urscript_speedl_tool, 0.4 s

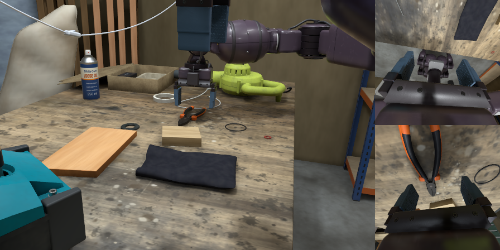R 29 286 969, -1 100 -8, 97 -1 -23, 94. L 24 45 461, 0 100 0, 29 0 96, 94. Camera 344, 1 35 94, 100 -2 0

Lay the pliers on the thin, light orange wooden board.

speedl(in_tool([0.005, -0.032, -0.010, 0.01, 0.11, 0.13]), a=5) # right
rq_move(0) # right
speedl(in_tool([0.000, 0.000, 0.000, 0.00, 0.00, 0.00]), a=5) # left
rq_move(0) # left
